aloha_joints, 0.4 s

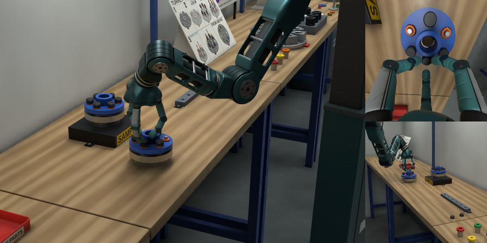R joints -67 28 94 -42 -108 -119, 319 382 97, 0 0 -100, -98 22 0, 27, tips 0 -21 152, 19 11 151, -20 11 152. Torso joints 725. Base. Camera -645 1514 760, 55 -74 -39, -80 -60 1
[-1.166, 0.496, 1.647, -0.728, -1.892, -2.085, 0.18, 0.000, -0.021, 0.152, 0.019, 0.011, 0.151, -0.020, 0.011, 0.152, 0.725, 0.000, 0.000, 0.000]

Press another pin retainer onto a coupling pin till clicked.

[-1.024, 0.484, 1.804, -0.747, -1.972, -2.217, 0.24, 0.000, -0.026, 0.153, 0.022, 0.013, 0.152, -0.022, 0.013, 0.152, 0.725, 0.000, 0.000, 0.000]
